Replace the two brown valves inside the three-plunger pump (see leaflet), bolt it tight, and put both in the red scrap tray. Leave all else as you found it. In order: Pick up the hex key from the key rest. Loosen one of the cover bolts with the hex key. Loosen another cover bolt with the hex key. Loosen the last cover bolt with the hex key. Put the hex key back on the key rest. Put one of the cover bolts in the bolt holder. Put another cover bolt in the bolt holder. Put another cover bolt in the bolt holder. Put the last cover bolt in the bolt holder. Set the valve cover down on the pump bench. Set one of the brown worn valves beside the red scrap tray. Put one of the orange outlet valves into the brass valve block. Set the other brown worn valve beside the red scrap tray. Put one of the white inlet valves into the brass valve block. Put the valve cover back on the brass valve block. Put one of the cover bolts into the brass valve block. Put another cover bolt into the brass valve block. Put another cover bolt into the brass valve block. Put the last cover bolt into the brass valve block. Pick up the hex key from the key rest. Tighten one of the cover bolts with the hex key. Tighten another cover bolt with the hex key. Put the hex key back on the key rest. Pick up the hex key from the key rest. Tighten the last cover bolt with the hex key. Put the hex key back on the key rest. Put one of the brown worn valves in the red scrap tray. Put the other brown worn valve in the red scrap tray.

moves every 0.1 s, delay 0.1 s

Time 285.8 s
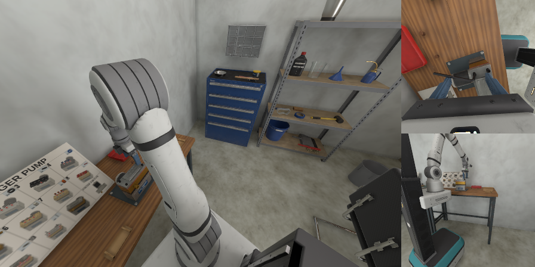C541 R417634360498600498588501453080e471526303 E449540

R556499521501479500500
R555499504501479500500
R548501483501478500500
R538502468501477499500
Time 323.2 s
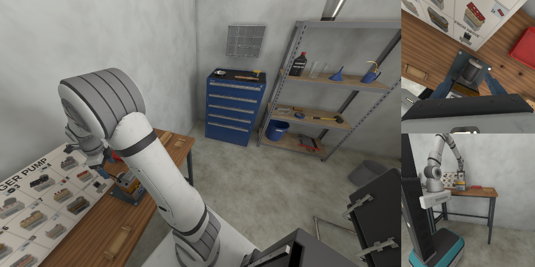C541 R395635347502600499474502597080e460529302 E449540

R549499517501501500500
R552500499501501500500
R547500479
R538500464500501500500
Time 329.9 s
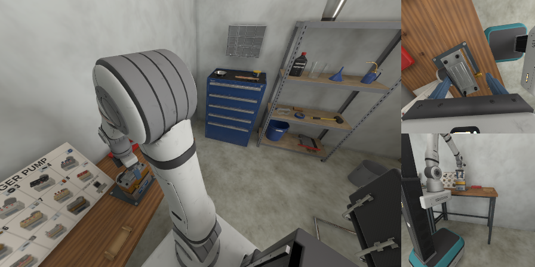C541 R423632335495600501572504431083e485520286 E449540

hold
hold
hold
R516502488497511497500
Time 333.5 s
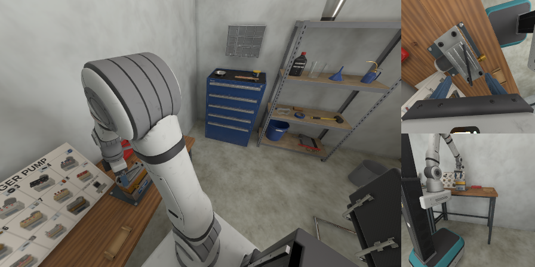C541 R414634332490599492568501427080e478522290 E449540

R531494514507502493500
R528496505505502494500
R524498495503503496500
R515499487501510498500
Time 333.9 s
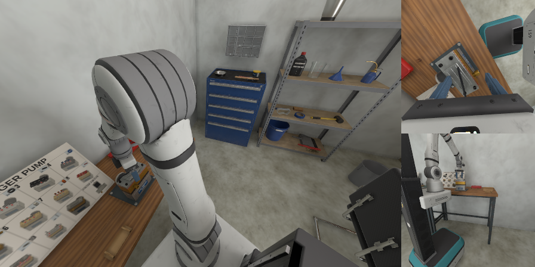C541 R425632334497600499565501424080e484520287 E449540

R508499483501518499500
R503500482500524500500
R502501481499527499500
R504501477498526499500
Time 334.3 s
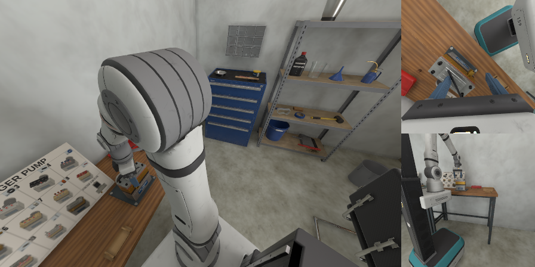C541 R426632329496600502541504409083e488520282 E449540

R506502475498523498500
R510503476497515498500
R512503478495508497500
R514503479
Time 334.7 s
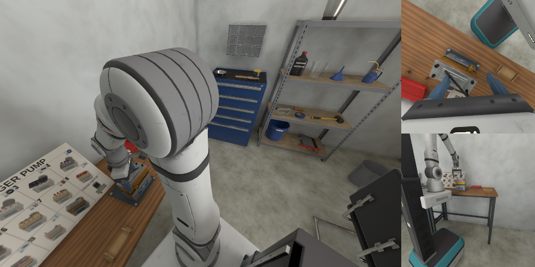C541 R425631326494600506523507403086e490520280 E449540

hold
R514504480494504496504
hold
hold
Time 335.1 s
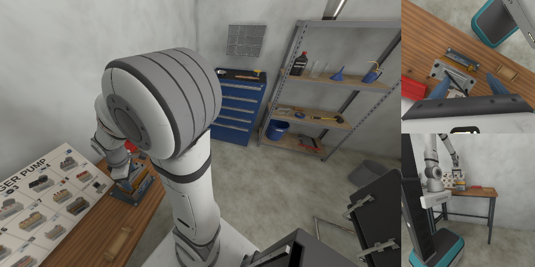C541 R425631326493600507524508403086e491519279 E449540

hold
hold
hold
hold
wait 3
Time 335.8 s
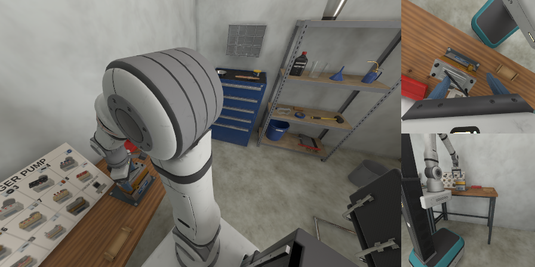C541 R425631326493600507524509403086e491519279 E449540

hold
hold
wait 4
R512507492493495495500
R509507502493484495500
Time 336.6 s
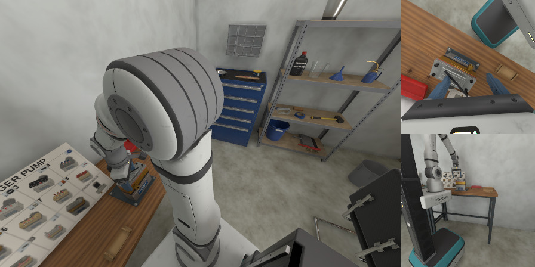C541 R425631327494600507527508404084e490519280 E449540

R502507512493476495500
R493506518495474498500
R477504511496478504500
R467503498495485508500
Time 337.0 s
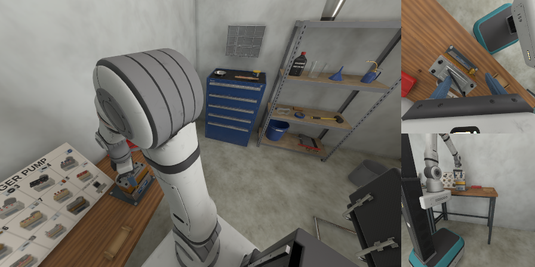C541 R423633333496600499555501416080e482521287 E449540

R467503489494491508500
R472503488494494507500
R484502492496496505500
hold
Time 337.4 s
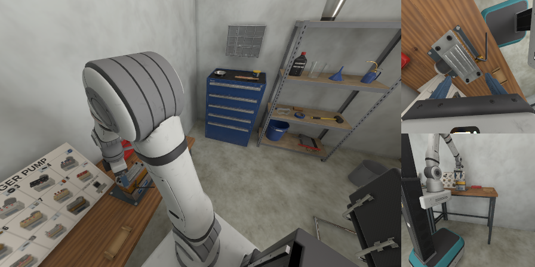C541 R410634329487599490565501424080e477522290 E449540

hold
R500500500
hold
hold
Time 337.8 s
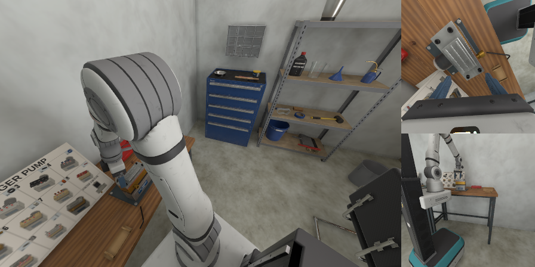C541 R410634329486598489565501424080e477522291 E449540

hold
hold
hold
hold
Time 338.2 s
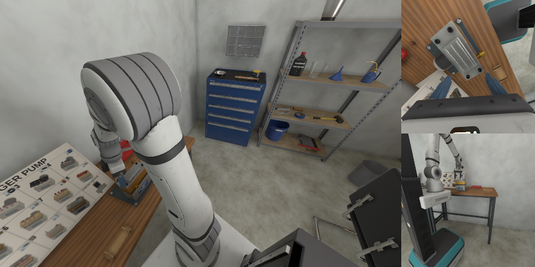C541 R410634329486598489565501424080e477522291 E449540

hold
hold
hold
E506501
E522504
